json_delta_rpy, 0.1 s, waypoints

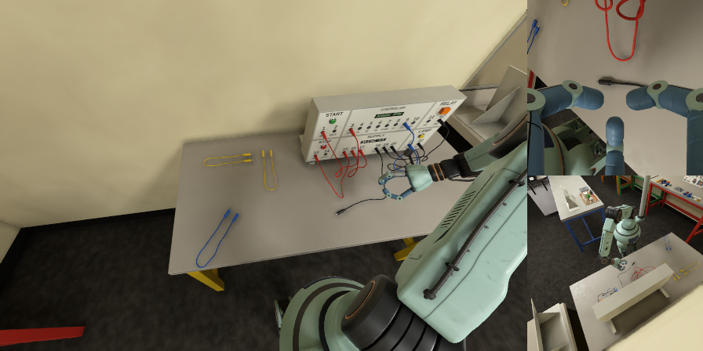R 374 -299 131, 23 70 -68, -18 -65 -74, 24, tips 0 -20 133, 18 10 132, -18 10 133. Base. Head -9 54. Camera 40 199 762, 58 -9 -81, -15 -99 0

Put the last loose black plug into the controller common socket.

{"arm": {"position": {"x": -6.3, "y": 88.2, "z": -46.1}, "rotation": {"roll": -10.0, "pitch": 3.3, "yaw": 31.0}, "thumb": {"thumb_x": 0.0, "thumb_y": -0.1, "thumb_z": 0.7}, "index": {"index_x": 0.5, "index_y": 0.2, "index_z": 0.1}, "middle": {"middle_x": 0.1, "middle_y": -0.1, "middle_z": -0.1}}, "base": {"forward": 0.0, "left": 0.2, "turn_left": 0.0}, "head": {"pan": 0.2, "tilt": 0.0}}
